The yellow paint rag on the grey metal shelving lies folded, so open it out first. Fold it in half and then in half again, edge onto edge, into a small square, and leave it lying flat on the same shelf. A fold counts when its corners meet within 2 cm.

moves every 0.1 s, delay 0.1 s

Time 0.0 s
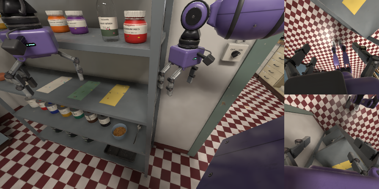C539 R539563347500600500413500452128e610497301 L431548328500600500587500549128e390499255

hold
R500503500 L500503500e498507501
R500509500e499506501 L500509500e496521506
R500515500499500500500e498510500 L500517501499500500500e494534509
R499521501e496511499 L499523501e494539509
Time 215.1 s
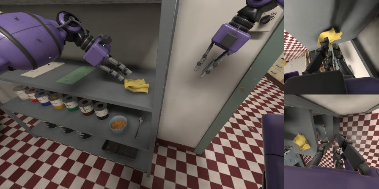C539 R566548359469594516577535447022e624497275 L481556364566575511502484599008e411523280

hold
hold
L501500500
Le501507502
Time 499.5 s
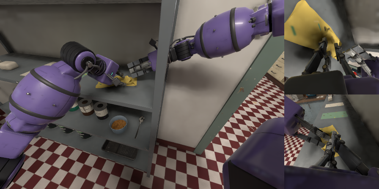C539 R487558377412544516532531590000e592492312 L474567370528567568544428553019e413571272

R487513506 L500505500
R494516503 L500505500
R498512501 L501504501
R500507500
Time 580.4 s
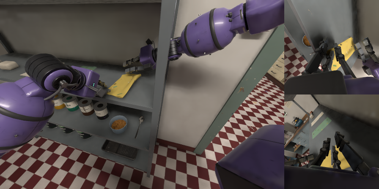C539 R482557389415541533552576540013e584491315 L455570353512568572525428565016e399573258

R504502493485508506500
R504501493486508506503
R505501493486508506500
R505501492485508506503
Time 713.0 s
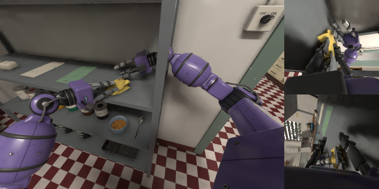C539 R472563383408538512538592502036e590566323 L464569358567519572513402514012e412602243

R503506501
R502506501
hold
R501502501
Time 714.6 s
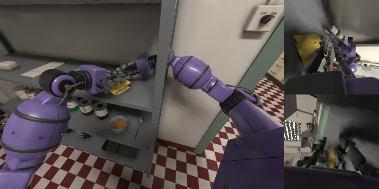C539 R474565383408537512538592502035e591567322 L473559366547535581517406530014e417593258

hold
hold
hold
L502505500
L503509501
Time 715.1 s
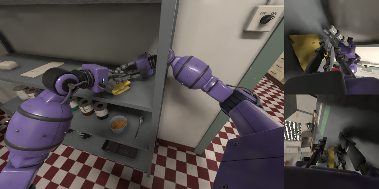C539 R474565383408537512538593502036e591567322 L474560366547535581517406530014e417593258

L504510500
L503508499
L503507496500502500500
L504506495500504500500e501504495
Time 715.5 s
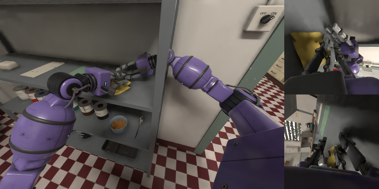C539 R474565383408537512538592502035e591567322 L475564366548535581518406530014e417595256

L503505494500505500500e499503496
L503505494500506500500
L502505495500507500500
L502504496500507500500
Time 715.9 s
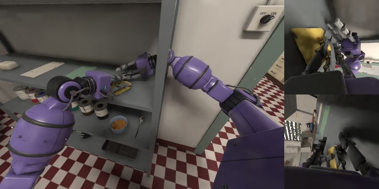C539 R474565383408537512538593502035e591567323 L477566363554535577520406528014e416596255

hold
hold
hold
L494495500500501500500
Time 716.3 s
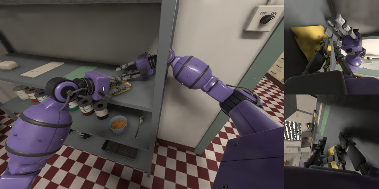C539 R474565383408537512538593502036e591567323 L477567363558535574521406527014e415596254

L488492501500503500500
L484495502501503499500
L483501502501504499500
L482504501500504499500
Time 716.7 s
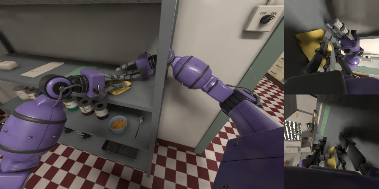C539 R474565383408537512538593502035e591567322 L472565363561534572522406526014e412593254

L483505501500504500500
L488510501
L492512500500501500500
L497509500
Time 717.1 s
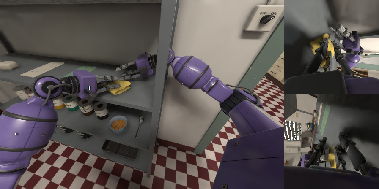C539 R474565383408537512538593502035e591567322 L465568363564533569523406524013e409593251

hold
L500502500500500500500
hold
hold
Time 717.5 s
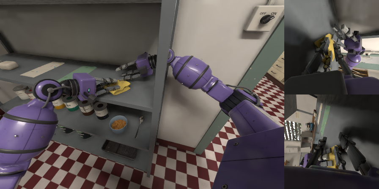C539 R474565383408537512538593502035e591567323 L465569363565533569522406524013e410594251

L500501501
hold
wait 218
R504494500500501500500
R509487500500502499503
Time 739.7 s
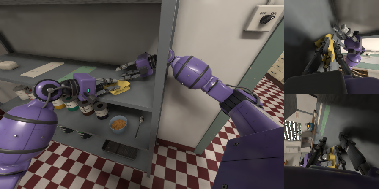C539 R474565383408537512538593502036e591566322 L465569363565533569522406524012e410593251

R515486498500504499500
R519491496499505499506e522484491
R520494494499506499500
R520495493500507499503
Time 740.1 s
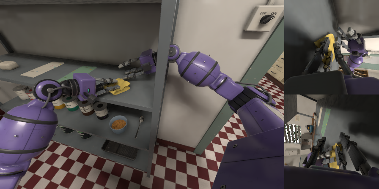C539 R481560382410539518539592499042e600559319 L465569363565533569522406524013e410593251

R520497491500507499500
R520499490500507499503
R519500490500507499500
R516501490500506499500
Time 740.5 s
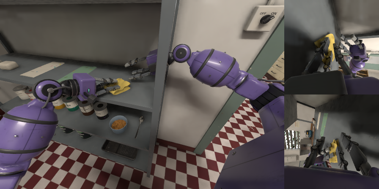C539 R490559378413540528540591494048e611552311 L465569363565533569522406524012e410594251

R509501494e511489491
R502501498499501500500e504495497
hold
hold
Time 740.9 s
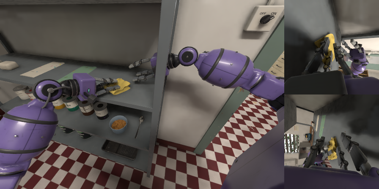C539 R493559376414541532541591492048e614549309 L465569363565533569522406524012e410593251

R493495497500494500500
R486492494500488500500
R483496493500486500500
R485501492500487500500
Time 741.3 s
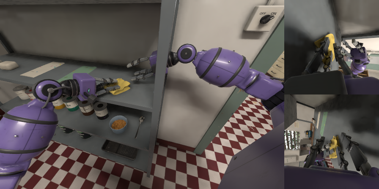C539 R489557374411541522541591497048e609554313 L465569363565533569522406524012e410593251

R491505494500491500500
R496508497500496500500
R499509498
R500508498
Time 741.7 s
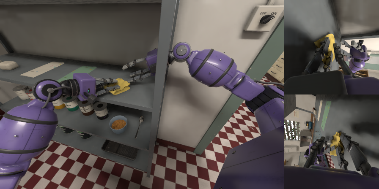C539 R486559372409541511541591501048e605558315 L465569363565533569522406524012e410593251

R500506497
R500506495
R500505494
R499503494e504498497
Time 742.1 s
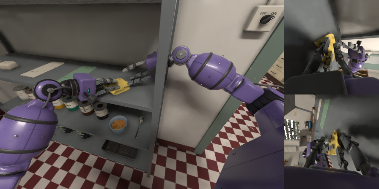C539 R486562370410541512541591501048e606560313 L465569363565533569522406524013e410594251

R499502494e503497498
R500502494500499500500e503499498
R500501497
hold
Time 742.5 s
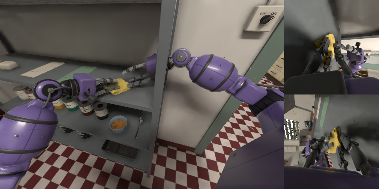C539 R485563367409541511541591502048e608559313 L465569363565533569522406524012e410594251

hold
hold
R500503500
R500506500 L500499500
L503493498502502502500
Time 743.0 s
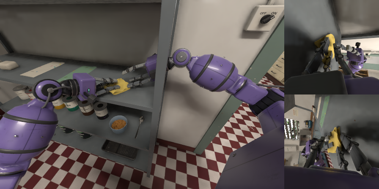C539 R485564367409541511541591502048e608559312 L465569363565533569522406524013e409593251

L507486495504505504500
L510484493505506506500
L512489492505506506500e501496504
L511499495503505503500
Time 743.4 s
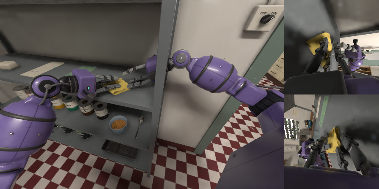C539 R485564367409541511541591502048e608560312 L468564361567533566530406517014e409591253

L508508499502503500500
L503510500
L499507499501501498500
L495504496503501497500
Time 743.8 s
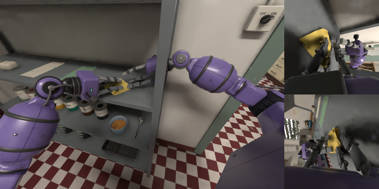C539 R485565367409541511541591502048e608560312 L471567360569532565532406513014e410593252

L491503493504500496500
L488502492504499494500
L488502491503499494500
L489502492502499494500
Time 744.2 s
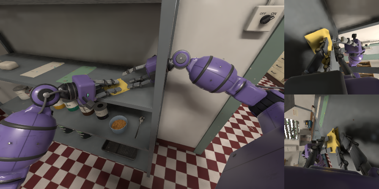C539 R485565367409541511541591502048e608560312 L467568357571523566524403508013e410599245

L491503493500499494500
L494505495498499494500
L496506498496499495500
L499505500497500497500
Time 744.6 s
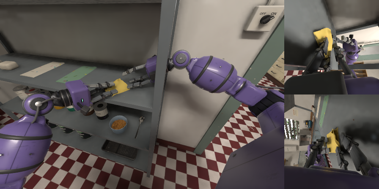C539 R485565367409541511541591502048e608560312 L464569354572518567516402509013e411602241

L500503500
hold
hold
hold
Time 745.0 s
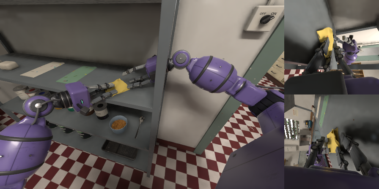C539 R485565367409541511541591502048e608560312 L463570354572517567514402511013e411602241

hold
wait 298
R503494503500502500500 L502493503497500502500
R506489506500503500500 L504486506495500504500
R509489510501505500500 L508485511495500505500
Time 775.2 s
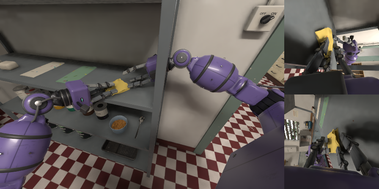C539 R487562369410541514541591500048e608558312 L465566356571523566518403515014e409598244

R510494514500508500500 L511488515495499505500
R511496517500510500500 L512489517495500505500
R511497518500510500500 L511490518495500505500
R509500517500510500500 L511494517495500505500e506482525
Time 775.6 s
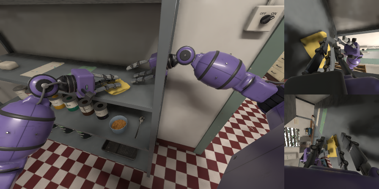C539 R491560375412541525541591495048e611553311 L469562363569532564524405522014e409589255

R508503516500509500500e505486498 L510497515495500504500
R504502509500505500500e503490499 L506499509497499503500
Re502496499 L501499503
L499500500
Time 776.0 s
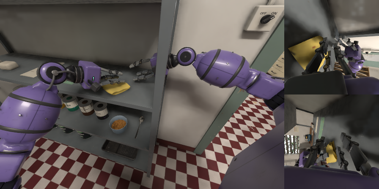C539 R493560380415541532540591492048e613549310 L472561367568538563528408526014e411585261

hold
L500501500
L499505499501502500500
R500500500 L498509499501503501500
L499510500501502501500
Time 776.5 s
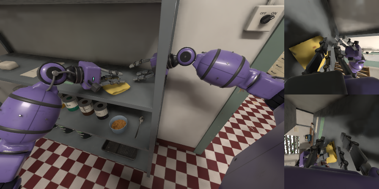C539 R493560380415541532540591492048e613549310 L471563367569538562528407525014e411585260

L502510500
L503509501
L502508502
L502507502
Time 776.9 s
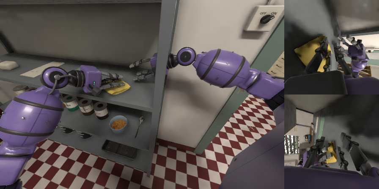C539 R493560380415541532540591492048e613549310 L472567367569538562529407524014e411587259

L502506501
L501505500
L500506500
hold
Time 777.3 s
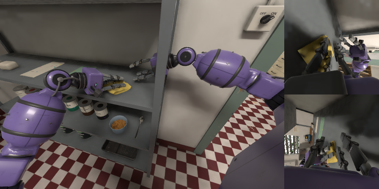C539 R493560380415541532540591492048e613549310 L472569368569538562529407524013e412588259

hold
hold
hold
hold
hold
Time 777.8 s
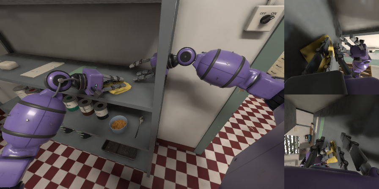C539 R493560380415541532540591492048e613549310 L472569368569538562529407524012e412588259

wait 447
L499494500
L498487499
L494483497500499500500
L491482496
